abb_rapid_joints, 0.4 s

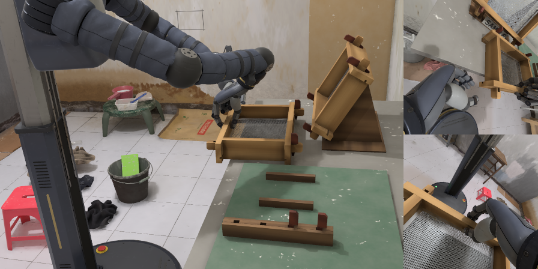R joints 61 6 -79 58 94 -99 -116, 457 -7 866, 0 -2 -100, -98 20 0, 10, tips 15 34 124, 24 60 125, 8 60 125, -10 43 56, -22 42 51. L joints 27 57 -60 86 -57 34 -161, 468 197 845, -24 -90 -37, -87 3 50, 24, tips 15 -27 124, 21 -67 125, 4 -66 125, -13 -67 122, -28 -69 109. Torso joints 772. Camera 472 -1287 1413, -7 91 -41, 100 4 -8
T_ROB_R: MoveAbsJ [61.0,5.9,-78.7,58.4,94.0,-99.1,-116.0], vmax, fine, tool0;
T_ROB_R: g_MoveTo 10.4;
T_ROB_R: Set_thumb [14.7,34.3,124.0];
T_ROB_R: Set_index [23.7,59.6,125.5];
T_ROB_R: Set_middle [8.0,59.8,124.8];
T_ROB_R: Set_ring [-10.0,43.3,55.6];
T_ROB_R: Set_little [-21.9,41.5,50.6];
T_ROB_L: MoveAbsJ [27.4,56.8,-59.9,85.9,-57.5,34.0,-161.0], vmax, fine, tool0;
T_ROB_L: g_MoveTo 24.2;
T_ROB_L: Set_thumb [14.9,-27.3,124.0];
T_ROB_L: Set_index [20.7,-66.8,125.4];
T_ROB_L: Set_middle [4.4,-66.3,125.2];
T_ROB_L: Set_ring [-12.6,-67.0,121.6];
T_ROB_L: Set_little [-27.5,-69.2,108.9];
Set_torso [772.3];

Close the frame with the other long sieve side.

T_ROB_R: MoveAbsJ [61.4,5.2,-78.6,55.7,93.7,-99.3,-117.8], vmax, fine, tool0;
T_ROB_R: g_MoveTo 0.0;
T_ROB_R: Set_thumb [17.7,54.3,117.0];
T_ROB_R: Set_index [21.5,49.7,121.4];
T_ROB_R: Set_middle [5.9,45.7,117.9];
T_ROB_R: Set_ring [-10.1,43.5,55.5];
T_ROB_R: Set_little [-21.5,41.5,50.5];
T_ROB_L: MoveAbsJ [27.5,56.7,-60.0,85.7,-57.5,34.2,-160.9], vmax, fine, tool0;
T_ROB_L: g_MoveTo 24.3;
T_ROB_L: Set_thumb [15.0,-27.1,124.1];
T_ROB_L: Set_index [20.7,-66.7,125.4];
T_ROB_L: Set_middle [4.4,-66.5,125.2];
T_ROB_L: Set_ring [-12.6,-67.4,121.6];
T_ROB_L: Set_little [-27.6,-69.4,108.9];
